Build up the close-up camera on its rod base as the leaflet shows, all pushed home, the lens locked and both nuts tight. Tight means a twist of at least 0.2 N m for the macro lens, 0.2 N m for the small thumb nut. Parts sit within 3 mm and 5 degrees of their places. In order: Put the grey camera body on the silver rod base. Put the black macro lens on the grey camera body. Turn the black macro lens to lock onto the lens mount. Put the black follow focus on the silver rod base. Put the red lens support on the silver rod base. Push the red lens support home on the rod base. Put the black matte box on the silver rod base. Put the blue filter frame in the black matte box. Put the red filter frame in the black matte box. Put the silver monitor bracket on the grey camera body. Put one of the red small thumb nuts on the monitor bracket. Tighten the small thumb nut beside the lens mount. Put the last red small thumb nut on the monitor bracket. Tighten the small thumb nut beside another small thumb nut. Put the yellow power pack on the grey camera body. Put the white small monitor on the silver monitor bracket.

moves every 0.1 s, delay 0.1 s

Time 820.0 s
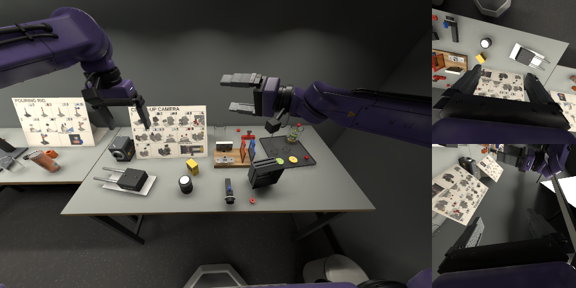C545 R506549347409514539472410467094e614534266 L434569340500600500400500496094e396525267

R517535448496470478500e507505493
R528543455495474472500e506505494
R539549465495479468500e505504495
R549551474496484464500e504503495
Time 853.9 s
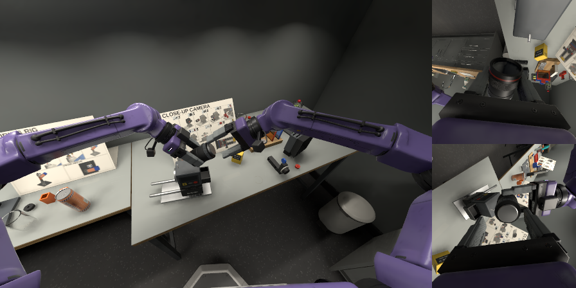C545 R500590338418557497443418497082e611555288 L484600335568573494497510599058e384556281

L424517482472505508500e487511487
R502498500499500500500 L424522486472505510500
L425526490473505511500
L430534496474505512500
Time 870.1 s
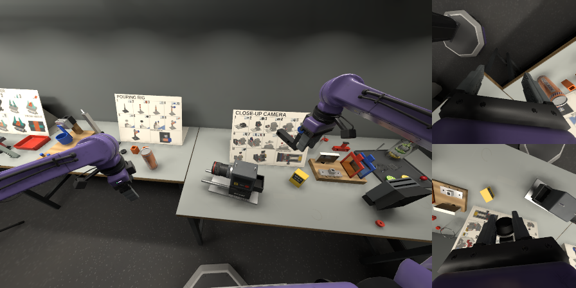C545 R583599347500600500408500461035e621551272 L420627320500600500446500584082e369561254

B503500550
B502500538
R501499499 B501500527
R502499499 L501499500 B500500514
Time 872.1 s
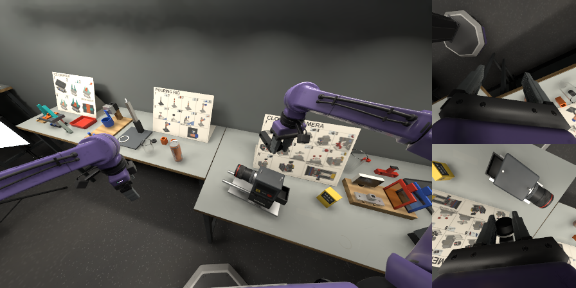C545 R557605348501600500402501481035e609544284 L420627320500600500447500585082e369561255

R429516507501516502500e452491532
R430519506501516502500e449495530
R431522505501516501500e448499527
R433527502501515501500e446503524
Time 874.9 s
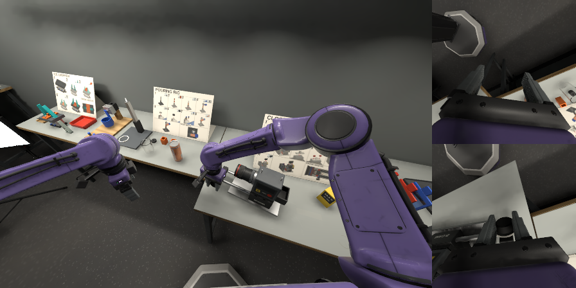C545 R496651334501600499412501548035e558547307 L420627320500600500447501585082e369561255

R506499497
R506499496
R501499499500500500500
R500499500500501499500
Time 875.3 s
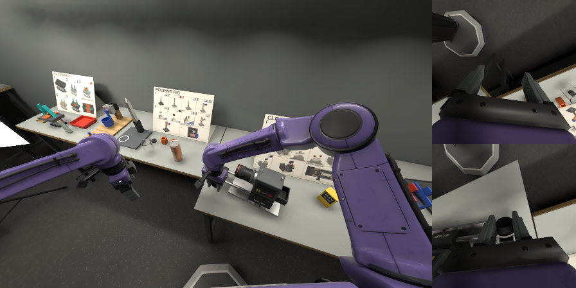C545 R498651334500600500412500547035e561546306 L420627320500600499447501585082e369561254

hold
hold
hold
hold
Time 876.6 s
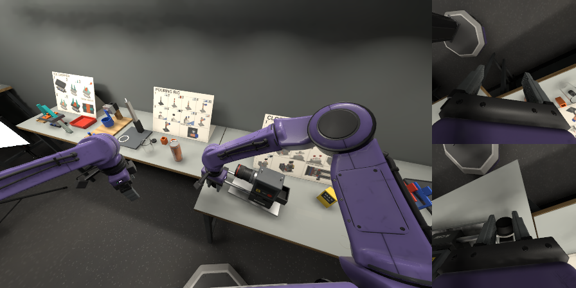C545 R498651334500600501412500547035e559545307 L420627320500600499447501585082e369561254

R501499499500500500500
R500499500499501499500
hold
hold
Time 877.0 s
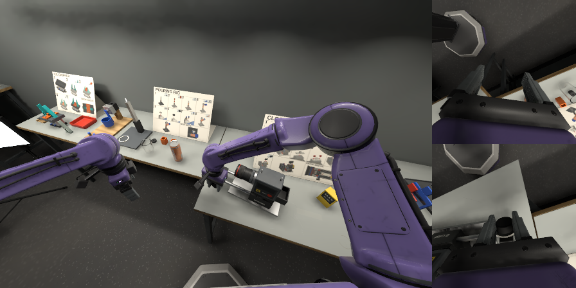C545 R498651334500600501412500547035e559545307 L420627320500600500447501585082e369561255

hold
R501500499
hold
R500500499500501500500
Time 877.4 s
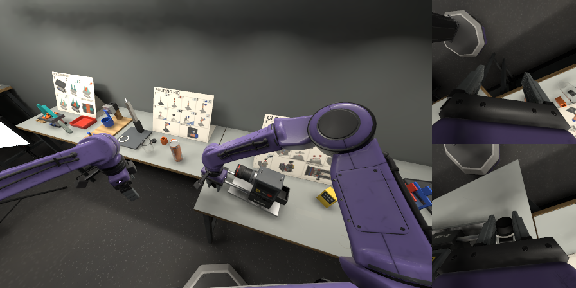C545 R498651334500600501412500547035e559545307 L420627320500600500447501585082e369561254

hold
R501500499
R503499498
R505499497
R506499496500501499500
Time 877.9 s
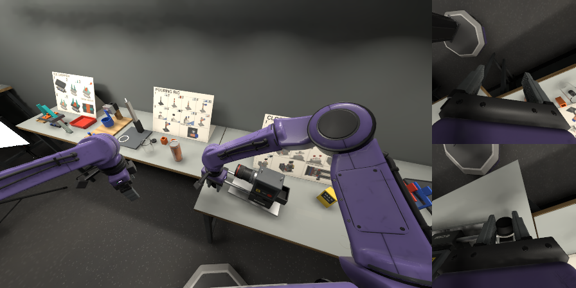C545 R498651334500600501412500547035e559545307 L420627320500600500447501585082e369561254

R501499499500500500500
R500500499500501499500
R500500500
hold
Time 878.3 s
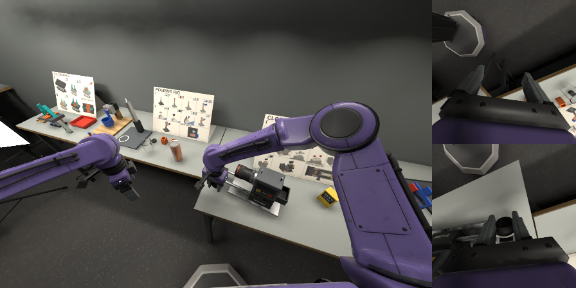C545 R498651334500600501412499547035e559545306 L420627320500600500447501585082e369561255

hold
hold
R501500499500501500500
R500499500500502499500
R500499500499502499500
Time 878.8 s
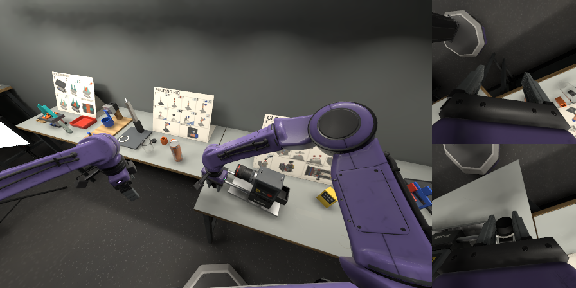C545 R498651334500600501412500547035e559545306 L420627320500600500447501585082e369561255

R501499499
R503499497
R505499496
R506499496
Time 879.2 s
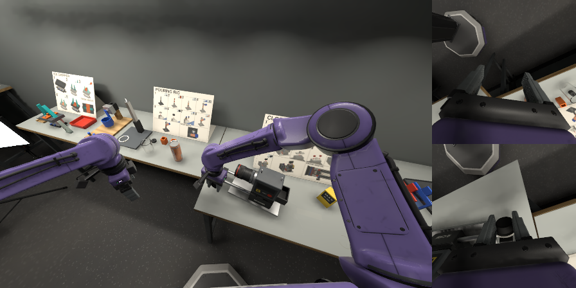C545 R498651334501600500412500548035e559545306 L420627320500600499447501585082e369561254

R500499499
hold
hold
hold
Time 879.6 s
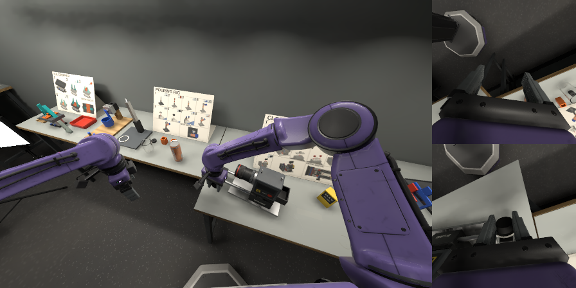C545 R498651333501600500412501548035e558545306 L420627320500600500447501585082e369561254

hold
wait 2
R499499500500500500500
R500499499
R502499498
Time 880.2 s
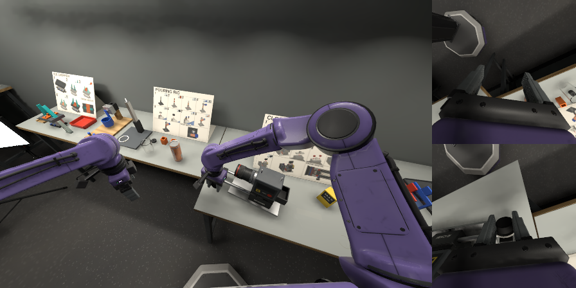C545 R497651334501600500412501548035e558545306 L420627320500600500447501585082e369561254

R504499498
R506499497
R507499496500501500500
R501499499500500500500
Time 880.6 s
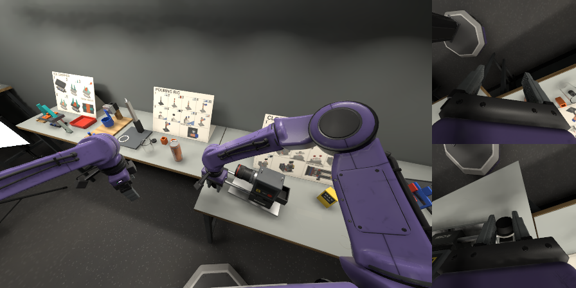C545 R498651333500600501412500547035e559544306 L420627320500600499447501585082e369561254

R500500500500501499500
hold
hold
hold
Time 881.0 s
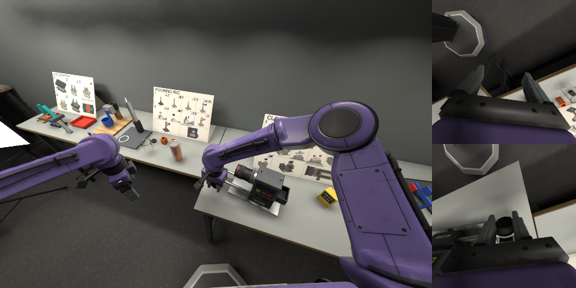C545 R497651333500600501412499547035e558544306 L420627320500600500447500585082e369561255

hold
hold
R502499499500501500500
R502499499499501499500
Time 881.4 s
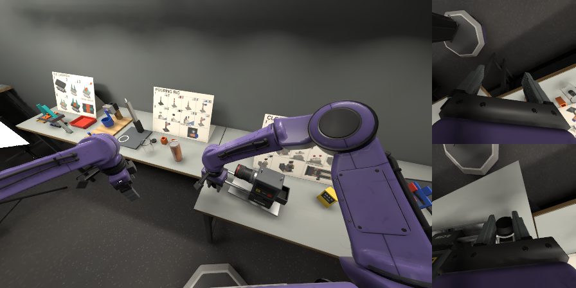C545 R498651333500600501412500548035e558544306 L420627320500600500447501585082e369561254

R504499498
R505499497
R507500496
R501499499500501500500
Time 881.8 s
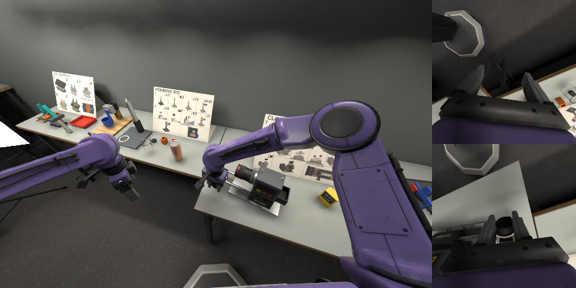C545 R498651333500600501412500547035e559544306 L420627320500600499447501585082e369561254

R500500499
hold
hold
hold
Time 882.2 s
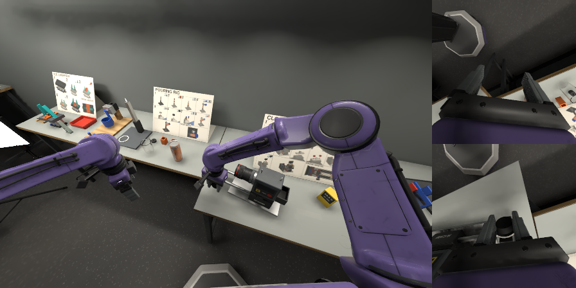C545 R498651333499600501412499548035e559544306 L420627320500600500447501585082e369561254

hold
R498500501500501499500
R495500502
R494500504503500496500
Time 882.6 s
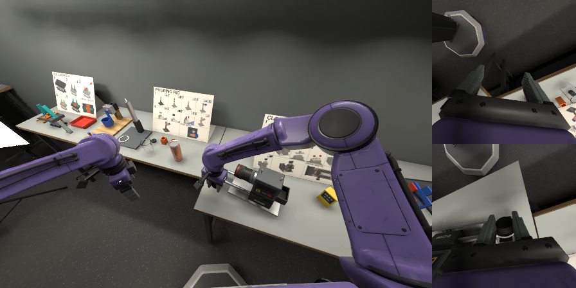C545 R497651333500600500412500548035e558544306 L420627320500600500447500585082e369561255

R494500504505499492500
R496500503507499490500
R497499502508499490500
R499499501506500493500
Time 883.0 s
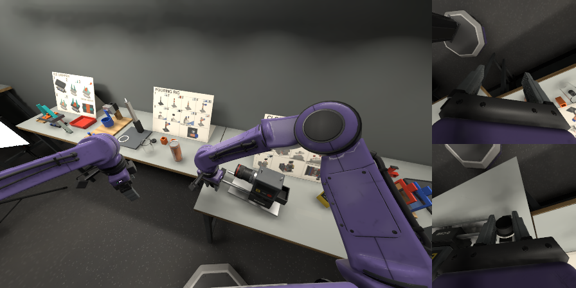C545 R496651335509599506412506548035e551544305 L420627320500600500447501585082e369561254

hold
hold
hold
hold
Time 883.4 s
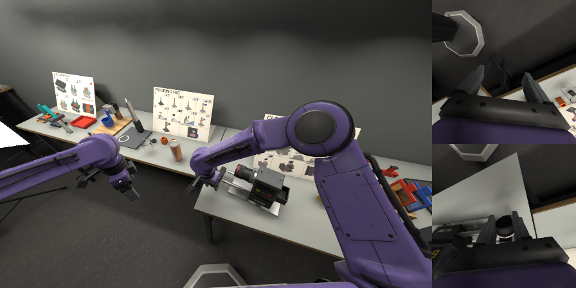C545 R495651335514599509413508548035e546542303 L420627320500600500447500585082e369561255

R499503500500499499500
R499507499499498499500
R499512499e498511505
R500514500
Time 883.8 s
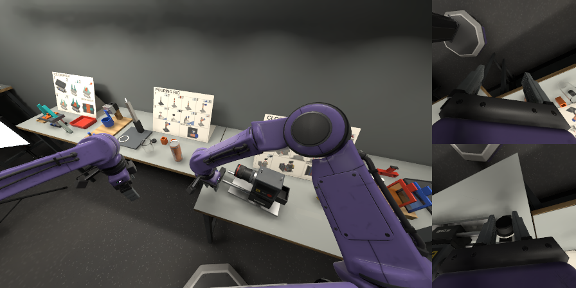C545 R495653335514599509412509547035e545543304 L420627320500600500447500585082e369561255

R500514500
R500512500
R500510500
R500507500
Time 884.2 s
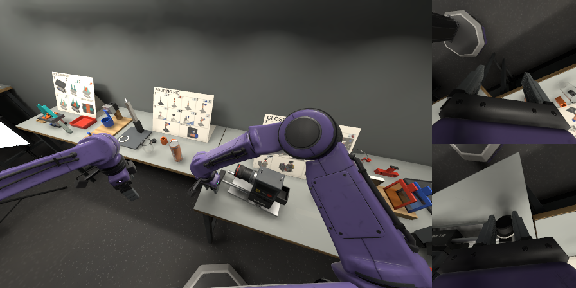C545 R495658335514599508412509547035e544547305 L420627320500600500447501585082e369561254

R500505500
hold
R500502500
R501502500500500500515
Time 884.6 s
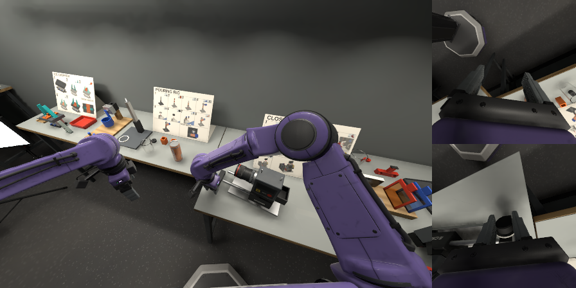C545 R495660335515599509412509546035e543548306 L420627320500600500447500585082e369561255

hold
hold
hold
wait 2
R499495499499500500506
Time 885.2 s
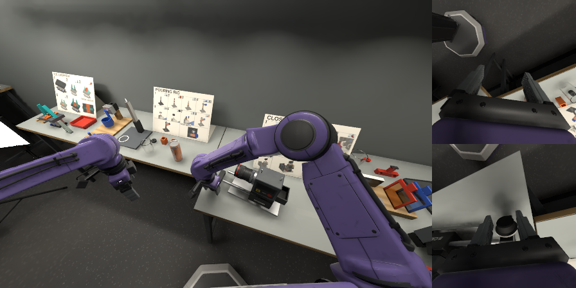C545 R495660335515599509412509546050e543548306 L420627320500600500447500585082e369561255

R498489499
R497483498
R498480499501499501500
R501480504501499505500e519488499
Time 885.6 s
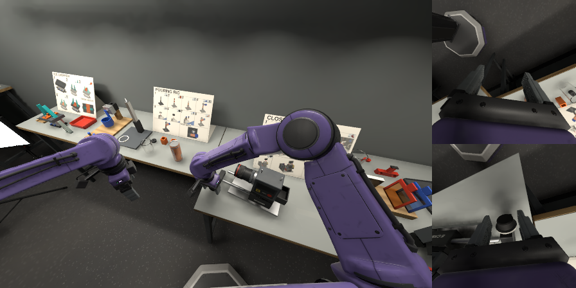C545 R495657335515599508412509546056e544547305 L420627320500600500447501585082e369561254

R506482511501499510494
R509490516500499509500
R510497517500499505488
R507503513
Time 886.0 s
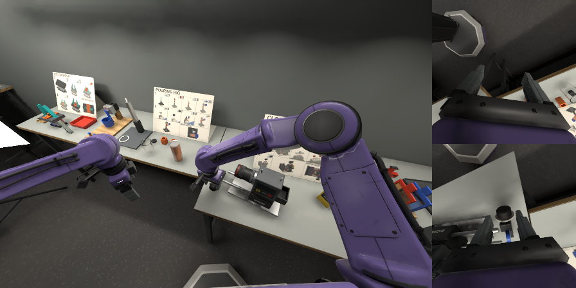C545 R496651338506599510411501545050e552544305 L420627320500600500447501585082e369561255

R503503508
R501502503
R501501501
hold
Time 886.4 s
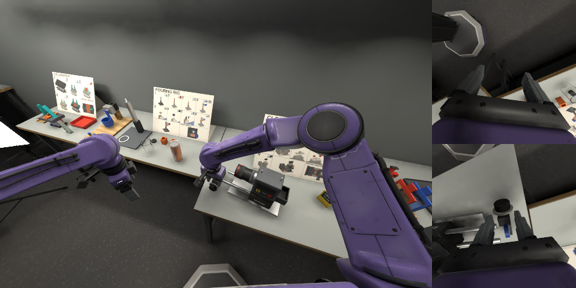C545 R498652341505599509411500545044e554545306 L420627320500600500447501585082e369561255

hold
R500500500499500500460
R499500500499500500460
R500500500500500500474
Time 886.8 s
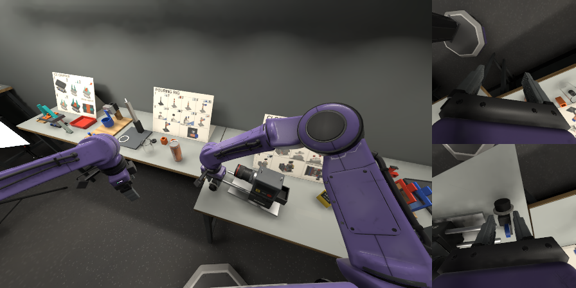C545 R498652341505599509411500545026e553545306 L420627320500600500447500585082e369561255

hold
hold
hold
R500497500
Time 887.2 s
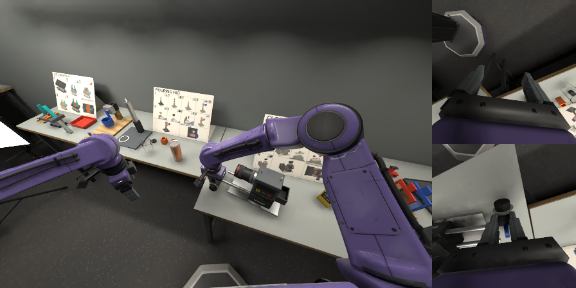C545 R498652342505599509411500545025e554545306 L420627320500600500447500585082e369561255

R500494500500501500500
R501488500
R501484500
R501481501500501500500
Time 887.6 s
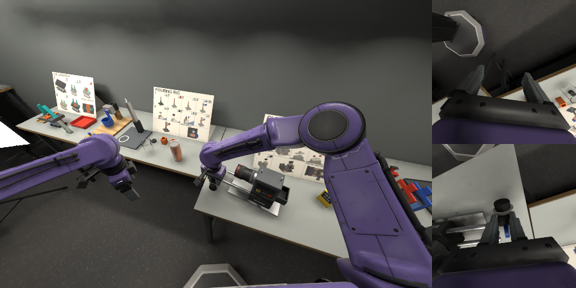C545 R498651341505599509411500545025e554544306 L420627320500600499447501585082e369561254

R501481501500501500500e507493496
R501484501
R501488500
hold
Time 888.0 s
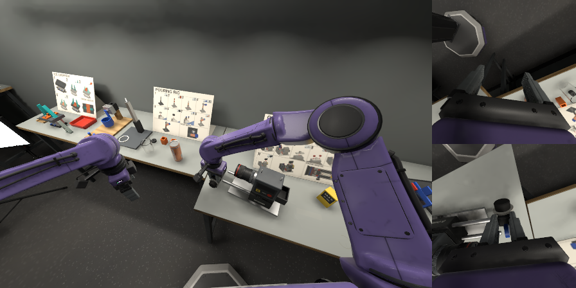C545 R498644342505600509411500546025e556541304 L420627320500600500447501585082e369561255

hold
hold
hold
R501499500
R502499499500501499500
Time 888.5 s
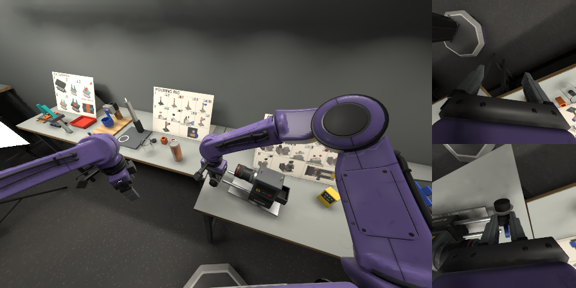C545 R498643342505600509411500546025e557540304 L420627320500600500447501585082e369561254

R504499498
R505499497
R505499497
R505499497
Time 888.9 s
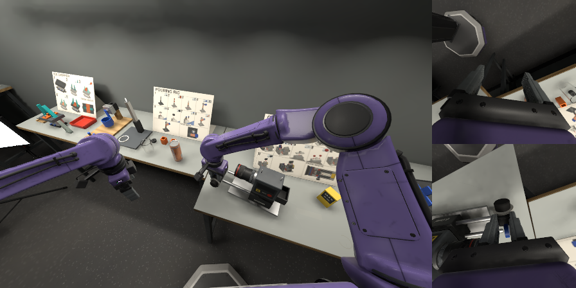C545 R500642341505599509412501547025e557540304 L420627320500600500447501585082e369561254

R505499497
R506499497
R506499497
R506499496499500500500
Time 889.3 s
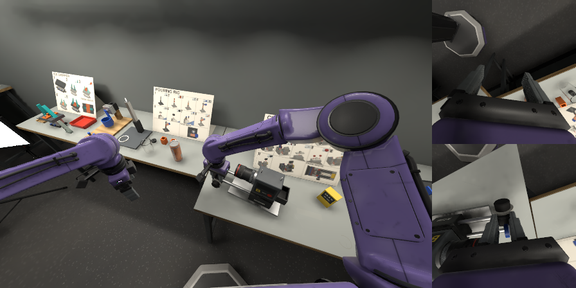C545 R502642340505599509412500547025e558539303 L420627320500600499447501585082e369561254

R506499496
R505499496
R504499497
hold
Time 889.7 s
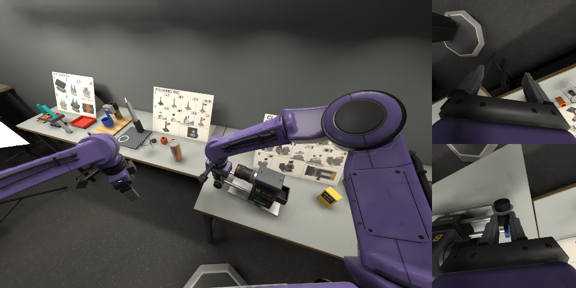C545 R503643339505600508412501547025e560538303 L420627320500600500447501585082e369561254

hold
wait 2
R504499497
R508499494
R515499491e513495497
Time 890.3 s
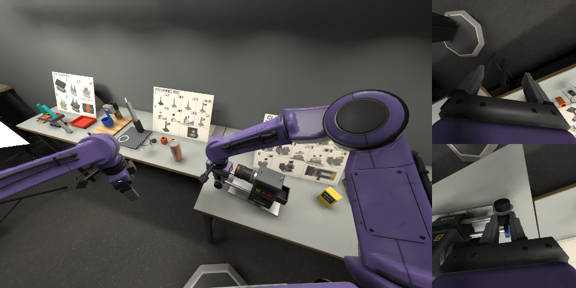C545 R504643339505600508412501547025e560538302 L420627320500600500447501585082e369561254

R520499488e517494496
R524499486e520493494
R526499485e521492492
R527499485
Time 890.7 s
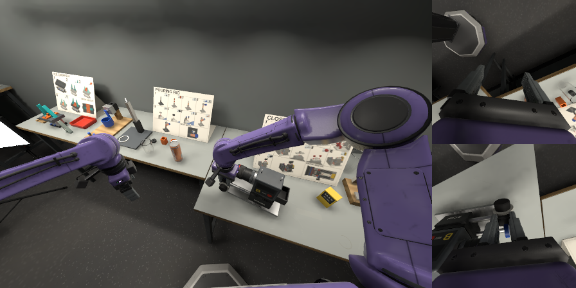C545 R511643336505600508412501547025e566535301 L420627320500600499447501585082e369561254

R527499485
R526499485
R527499485
R526499486e521494490
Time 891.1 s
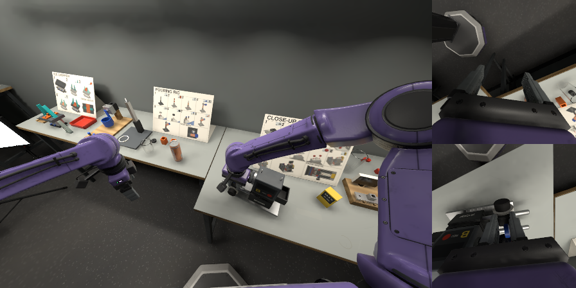C545 R520643330505600508412501547025e573532297 L420627320500600499447501585082e369561254

R524499487e520496491
R519499489e516497492
R514499492e511498493
R509499495
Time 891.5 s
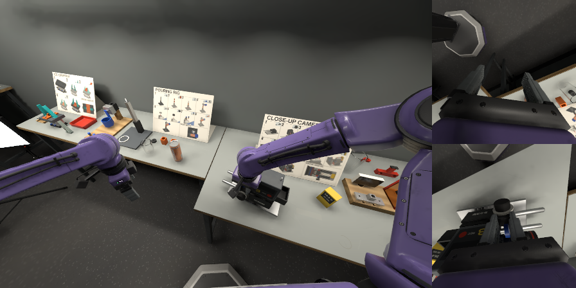C545 R529643326505600508412501547025e580530294 L420627320500600500447501585082e369561255

R506499496
hold
R502499499
hold
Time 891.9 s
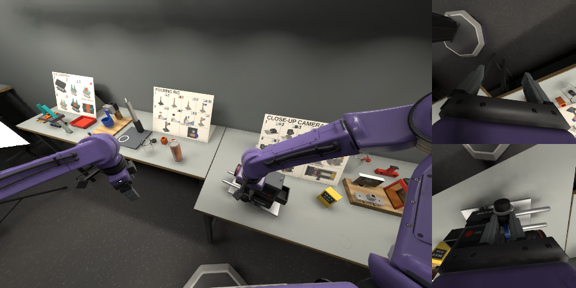C545 R532643324505600508412501547025e583530292 L420627320500600500447501585082e369561254

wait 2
R502499499
hold
R503499498
hold
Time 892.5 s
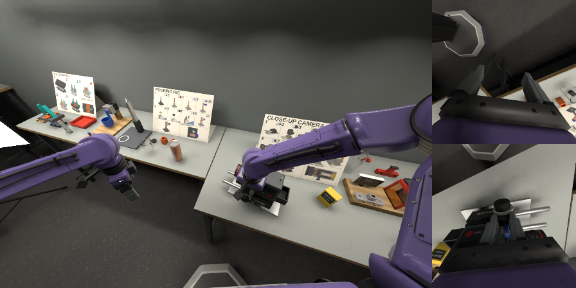C545 R532643324504600508412500547025e584530292 L420627320500600500447501585082e369561254

R501499499500500500500
R501499499500500499500
hold
hold
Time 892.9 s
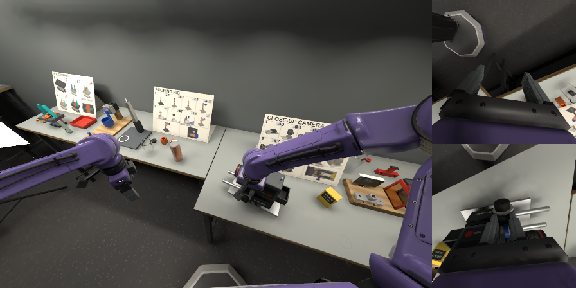C545 R532643324504600508412500547025e584530292 L420627320500600500447501585082e369561254

hold
hold
R501500499500500499512
hold
hold
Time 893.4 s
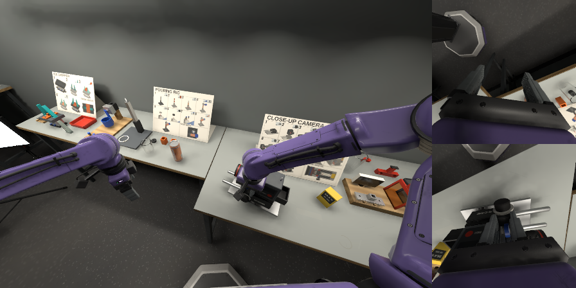C545 R532643324505600508412500547038e583530292 L420627320500600500447501585082e369561254

hold
hold
hold
R500494500 L500488500
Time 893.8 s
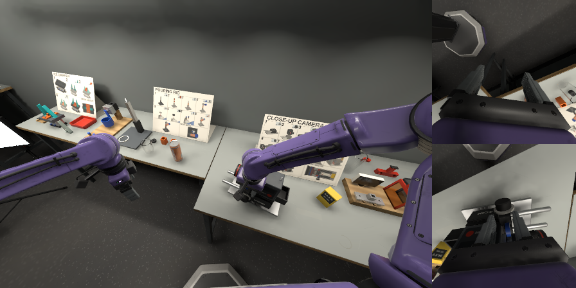C545 R532643324505600508412501547037e583529292 L420627320500600500447500585082e369561255

R500487499 L500473500
R499476498 L500454500
R499467496 L501444499
R500457492499504500500e515485475 L501446499
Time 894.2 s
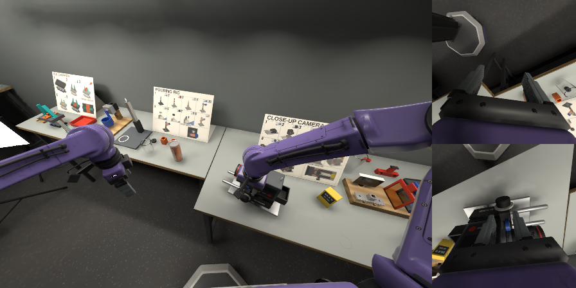C545 R532637324505600508412501547037e584527290 L420616320500600500447500585082e369559253

R505450490498507501500e521486470 L501457499
R519447499497510502500e530491467 L500474500
R535449514497512502500e534497467
R549458529497513502500e534506475
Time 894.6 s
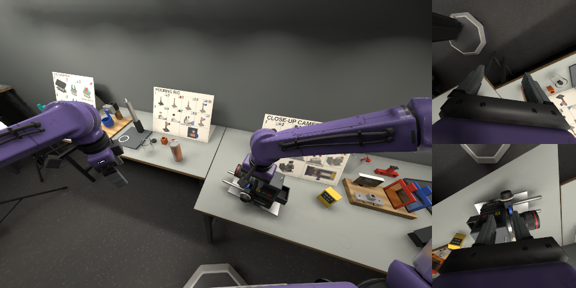C545 R536619323504600506416500554037e591522279 L420602320500600500447500585082e371553253

R557469538496513502500e529511484
R562482542496513502500e524514493
R563492541497513501500e519515499
R556500532497511500500e515514502
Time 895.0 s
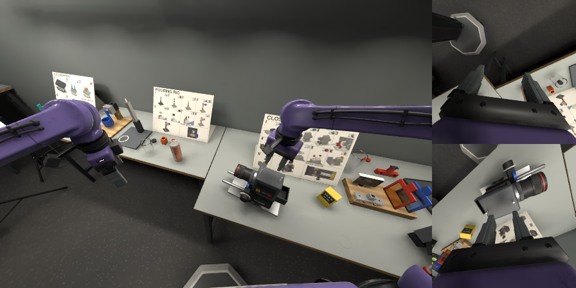C545 R555608336501600502426500567037e603526272 L420602320500600500447500585082e370553253

R544504522498508500500
R527505512
R513503505500502499500
hold
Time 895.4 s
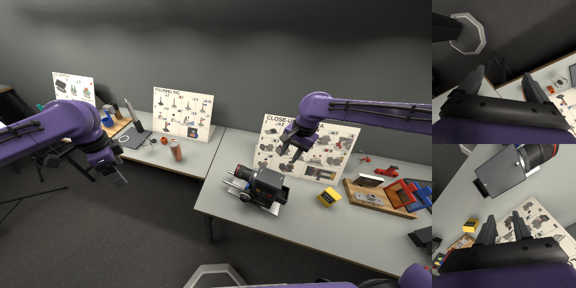C545 R569610343500600499432501573037e607530273 L420602320500600500447500585082e370553252

hold
hold
hold
B500500496
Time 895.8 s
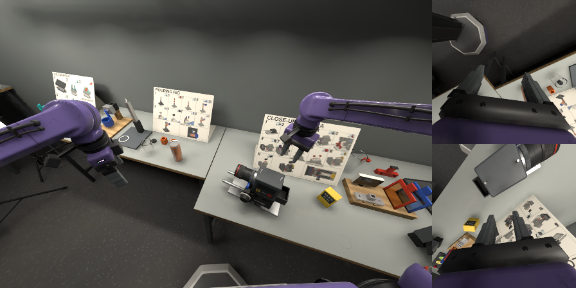C545 R570610343501600499432501574037e607530273 L420602320500600500447501585082e371553253

B500500488
B500500478
L501500500 B500500470
B500500461
